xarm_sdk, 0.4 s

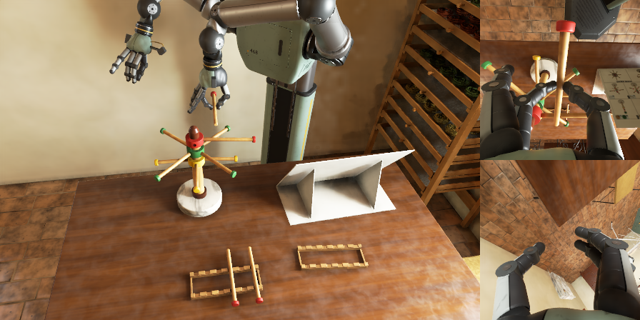R 537 -296 402, 49 0 -87, 82 31 47, 48, tips 0 -34 145, 23 32 146, 0 31 147, -23 102 129. L 438 -13 345, 0 1 -100, -66 75 1, 6, tips 0 13 144, 23 -78 145, 0 -11 146, -23 -84 143. Base. Camera 1221 646 1036, -60 -42 -68, -59 81 2
right.set_servo_cartesian([537.5, -296.0, 402.3, 151.6, 8.9, 106.1])
right.set_gripper_position(321)
right.move_thumb(0.0, -33.8, 144.5)
right.move_index(23.0, 31.9, 146.4)
right.move_middle(0.0, 31.4, 146.9)
right.move_ring(-23.0, 102.2, 129.1)
left.set_servo_cartesian([438.2, -13.3, 344.9, 179.6, 0.3, -138.4])
left.set_gripper_position(42)
left.move_thumb(0.0, 12.7, 144.4)
left.move_index(23.0, -77.8, 145.4)
left.move_middle(0.0, -11.3, 146.4)
left.move_ring(-23.0, -84.3, 142.9)
base.move(0.0, 0.0, 0.0)

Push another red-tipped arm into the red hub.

right.set_servo_cartesian([537.3, -295.7, 402.6, 151.6, 8.9, 106.1])
right.set_gripper_position(322)
right.move_thumb(0.0, -33.6, 144.5)
right.move_index(23.0, 31.7, 147.1)
right.move_middle(0.0, 31.8, 147.0)
right.move_ring(-23.0, 102.3, 129.0)
left.set_servo_cartesian([471.3, -77.7, 308.6, 180.0, 0.1, -138.4])
left.set_gripper_position(0)
left.move_thumb(0.0, 2.3, 139.8)
left.move_index(23.0, -77.7, 145.5)
left.move_middle(0.0, 4.3, 139.1)
left.move_ring(-23.0, -88.0, 140.2)
base.move(-0.1, 0.0, 0.0)
